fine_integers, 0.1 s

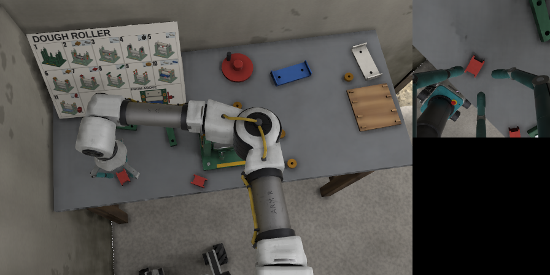R 511 45 77, 0 -1 -100, 18 -98 1, 49, tips 0 -40 199, 23 13 199, -23 13 200. Base. Camera 182 -110 1179, 30 -9 -95, -30 -95 0
51116,4455,7692,31227,2870,-75,4925,0,-3990,19902,2301,1340,19942,-2309,1308,19974,0,0,0

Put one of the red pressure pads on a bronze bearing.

51101,5053,5646,31240,2962,50,4844,0,-4044,19902,2289,1324,19943,-2255,1283,19895,4,0,4
